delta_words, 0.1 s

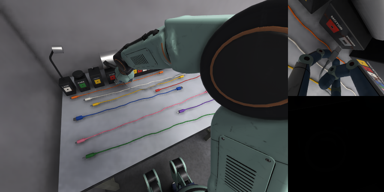R -116 409 497, -23 81 54, 75 -20 63, 18, tips 0 -21 147, -18 -10 95, -8 5 145. Base. Camera 466, 0 75 67, 100 0 0

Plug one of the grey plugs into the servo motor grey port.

R right 2 away 4 tipnear 2 tipleft 3 close 15t500503499i500500500m503495497
